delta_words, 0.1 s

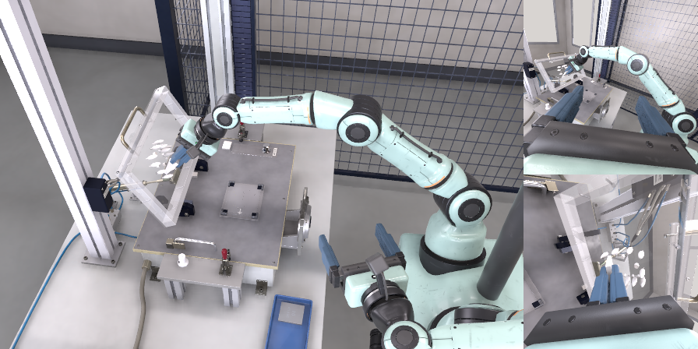R -222 915 915, -64 77 6, -76 -64 11, 7. L 156 715 516, -21 15 97, 98 -2 22, 94. Camera 1184, 0 73 69, 100 0 0

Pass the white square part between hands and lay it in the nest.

R right 7 up 8 near 1 tipaway 0 close 7 L left 4 down 4 away 5 tipnear 1 cw 1
